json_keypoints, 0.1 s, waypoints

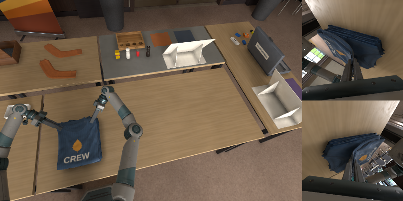R 661 -115 139, -49 60 -64, -81 -2 59, 7. L 652 99 138, -41 -70 -59, 81 3 -59, 7. Base. Camera 137 -351 1253, 47 -18 -86, -23 -97 7
{"right": {"points": [719.0, -186.2, 215.4, 671.7, -114.3, 130.6, 649.8, -114.9, 146.7]}, "left": {"points": [701.1, 182.9, 209.1, 663.1, 99.6, 130.2, 641.0, 98.9, 146.4]}, "base": [0.0, 0.0, 0.000]}

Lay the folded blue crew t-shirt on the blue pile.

{"right": {"points": [730.8, -185.8, 199.4, 681.0, -114.5, 115.8, 661.0, -115.0, 131.1]}, "left": {"points": [711.6, 181.7, 193.5, 671.3, 98.8, 115.6, 651.5, 98.2, 130.5]}, "base": [0.2, 0.3, 0.001]}
